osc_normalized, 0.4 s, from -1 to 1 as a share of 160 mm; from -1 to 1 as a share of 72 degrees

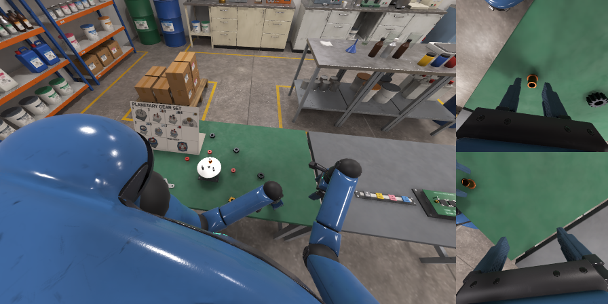R 561 -170 120, 6 6 -100, 100 -2 6, 94. L 428 -27 35, 24 -16 -96, 57 82 0, 42. Base. Camera 92 38 818, 50 31 -81, 53 -85 0

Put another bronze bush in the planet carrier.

[0.000, 0.000, 0.000, 0.000, 0.000, 0.000, -1.00, 0.004, -0.004, -0.094, 0.000, 0.000, 0.000, 0.10, 0.000, 0.000, 0.000]
